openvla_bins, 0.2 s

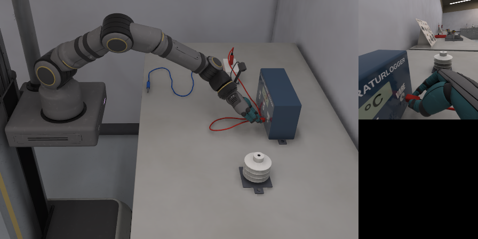R 245 -2 1259, 74 54 40, 1 59 -81, 0, tips 12 30 104, 14 48 105, 6 38 53. Base. Camera 791, 1 -80 -59

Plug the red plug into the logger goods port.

130 127 128 128 128 128 0 128 128 128 128 128 128 128 128 128 128 128 128
